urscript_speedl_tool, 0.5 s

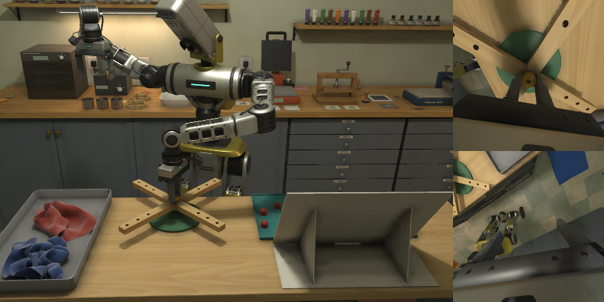R -470 353 1475, 0 100 0, -97 0 26, 110. L -161 675 1165, 0 100 0, -39 0 -92, 27. Base. Camera 761, 0 40 92, 100 -1 0

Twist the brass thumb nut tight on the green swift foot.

speedl(in_tool([0.000, 0.000, 0.000, 0.00, 0.00, 0.00]), a=5) # right
rq_move(0) # right
speedl(in_tool([0.001, 0.001, -0.002, 0.00, 0.01, 1.92]), a=5) # left
rq_move(255) # left
set_base([0.000, 0.000, 0.000])
